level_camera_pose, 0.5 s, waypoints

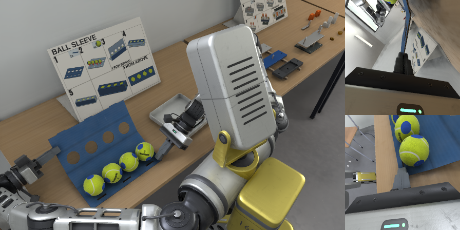R 5 879 678, -57 66 -49, -65 -1 76, 0. L -327 794 619, 67 -11 73, -57 55 61, 2. Base. Camera 899, 4 70 71, 100 -6 0
R501720419443566451435499576000 L418698405567489573443555561002 B500500500

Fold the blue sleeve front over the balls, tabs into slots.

R501721419443567452435500576004 L419697404568488573439547564000
